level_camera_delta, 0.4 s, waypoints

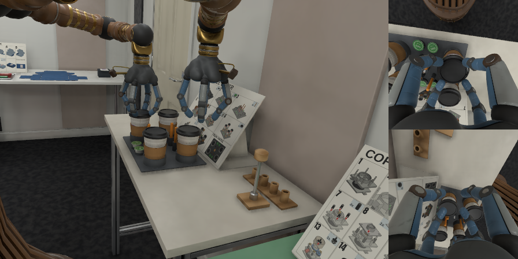R 48 244 865, 0 100 0, -99 0 10, 57, tips 0 -38 179, 39 0 179, 0 38 179, -39 0 179. L -189 314 1097, 0 100 0, -97 0 24, 70, tips 0 43 178, 45 -1 179, -1 -46 179, -46 1 179. Base. Camera 453, 3 33 94, 100 -9 0

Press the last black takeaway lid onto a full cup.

R500500500500500500501t500500500i500500500m500500500r500500500 L499500500500500500485t500485494i477501491m501524491r523499491 B500500500
